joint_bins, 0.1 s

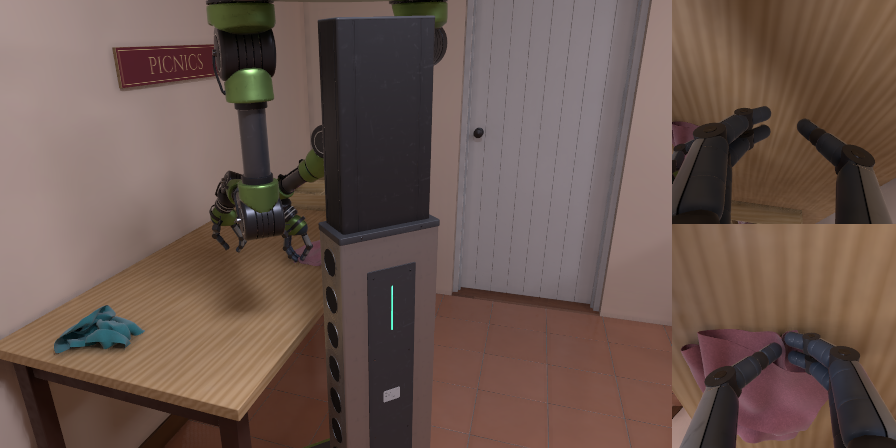R joints -30 41 17 -12 -101 -14, 488 -11 17, -6 -6 -100, 69 72 -8, 6, tips 0 -12 144, 12 10 146, -12 11 146. L joints -4 -9 104 -26 -66 -117, 482 217 107, 14 -17 -98, 63 77 -5, 28, tips 0 23 145, 12 -22 147, -12 -22 147. Torso joints 788. Base. Camera -1060 515 726, 86 -37 -34, -41 -91 -3

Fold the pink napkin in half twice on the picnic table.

128 127 130 128 127 128 14 128 128 128 128 128 128 128 129 128 128 128 128 128 128 128 58 128 128 128 128 128 128 128 128 128 128 128 128 128
